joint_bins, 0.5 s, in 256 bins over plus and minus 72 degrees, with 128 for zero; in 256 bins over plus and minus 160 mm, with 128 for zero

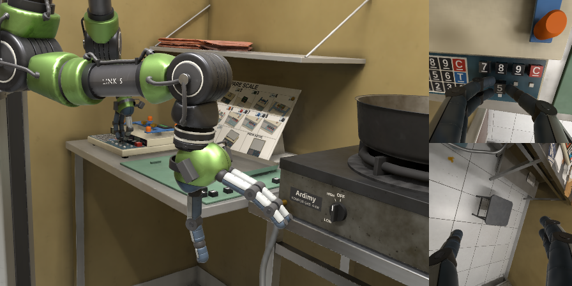R joints 36 -21 117 0 -100 0, 334 -397 150, 48 -34 -81, 66 -47 59, 126, tips 0 -75 146, 12 74 147, -12 74 147. L joints 86 23 55 19 -107 34, 137 692 66, -4 8 -100, 48 -87 -9, 16, tips 0 16 145, 12 -17 146, -12 -17 147. Torso joints 843. Base. Camera 185 -1006 423, 17 96 -21, 99 -16 5

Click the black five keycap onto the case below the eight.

128 128 128 128 128 128 255 128 128 128 128 128 128 128 128 128 128 129 125 128 129 127 1 128 128 128 128 128 128 128 128 128 128 128 128 128
